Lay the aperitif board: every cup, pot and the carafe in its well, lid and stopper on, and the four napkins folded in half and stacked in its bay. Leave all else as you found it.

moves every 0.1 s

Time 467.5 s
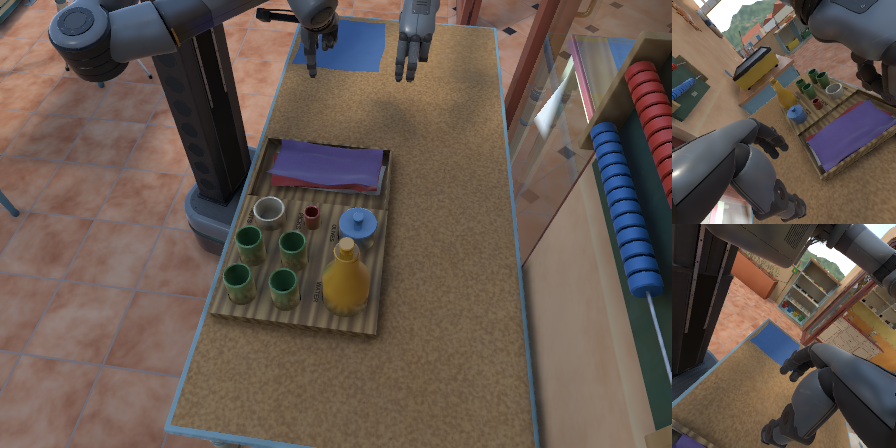C555 R492652467501600504515496599075t517501624i528593625m506592625r487540567e410609411 L539650461500600500514500599072t517497624i528409625m506409625r487460567e538580572

R515513538499500500500 L515514537i500497499e502502530
R515513539499501500500 L514514538e500501532
R514513539 L514515538
R514513539 L514514537
R514513538499501500500 L514513537
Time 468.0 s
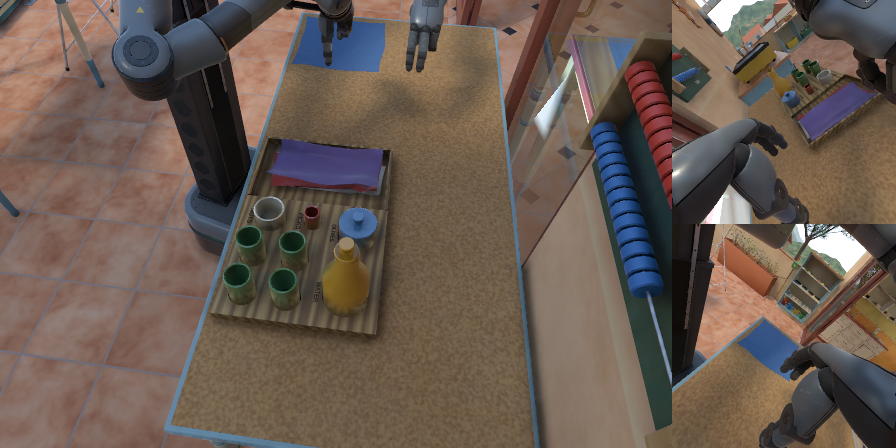C555 R501659488500600502516498599079t517499624i528594625m506594625r487540567e427622415 L547658481500600500514500599079t517501624i528406624m506405625r487460567e538582589

R513514539 L514514538
R510514540499501499500 L511515539
R507515540 L507516540e492499528
R502515540500501499500 L502516540500499500500
R498515539500502500500 L499515539500498500500
